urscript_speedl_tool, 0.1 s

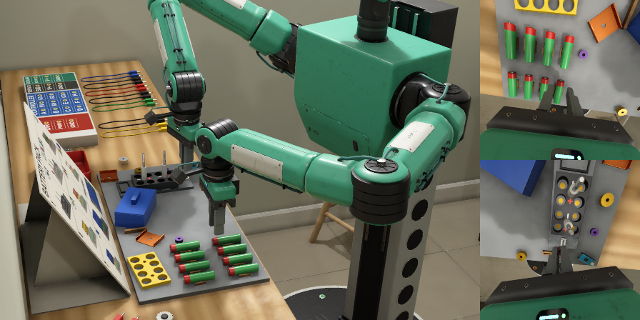R -107 852 1593, 0 100 0, -57 0 82, 5. L -25 853 1324, 0 100 0, -32 0 95, 26. Camera 1767, 1 46 89, 100 -3 0

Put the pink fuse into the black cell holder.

speedl(in_tool([0.011, 0.016, 0.001, 0.01, -0.01, 0.60]), a=5) # right
rq_move(255) # right
speedl(in_tool([0.000, 0.000, 0.000, 0.00, 0.00, 0.00]), a=5) # left
rq_move(194) # left
